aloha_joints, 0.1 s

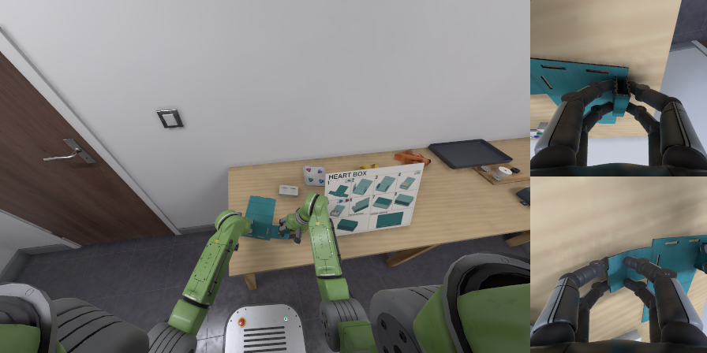R joints -1 -21 39 88 153 127 63, 426 -118 22, 6 30 -95, 21 93 31, 14, tips 18 -16 147, 18 14 147, -18 14 147, -18 -14 147. L joints -21 -44 72 67 18 -84 -53, 466 74 26, 42 -6 -91, 15 99 0, 13, tips 18 17 145, 18 -12 146, -18 -14 146, -18 15 146. Torso joints 730. Base. Head -3 49. Camera 109 -5 774, 65 -4 -76, -6 -100 0
[-0.368, -0.773, 1.260, 1.170, 0.322, -1.461, -0.918, 0.10, 0.018, 0.017, 0.145, 0.018, -0.012, 0.146, -0.018, -0.014, 0.146, -0.018, 0.015, 0.146, -0.015, -0.365, 0.680, 1.542, 2.662, 2.217, 1.100, 0.11, 0.018, -0.016, 0.147, 0.018, 0.014, 0.147, -0.018, 0.014, 0.147, -0.018, -0.014, 0.147, 0.730, 0.000, 0.000, 0.000, -0.059, 0.859]

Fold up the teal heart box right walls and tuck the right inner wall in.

[-0.368, -0.771, 1.259, 1.168, 0.323, -1.461, -0.919, 0.00, 0.018, 0.008, 0.142, 0.018, 0.003, 0.139, -0.018, 0.004, 0.138, -0.018, -0.007, 0.137, -0.207, -0.315, 0.732, 1.437, 2.343, 2.313, 1.168, 0.09, 0.018, -0.014, 0.147, 0.018, 0.014, 0.147, -0.018, 0.014, 0.147, -0.018, -0.014, 0.147, 0.730, 0.000, 0.000, 0.000, -0.059, 0.859]
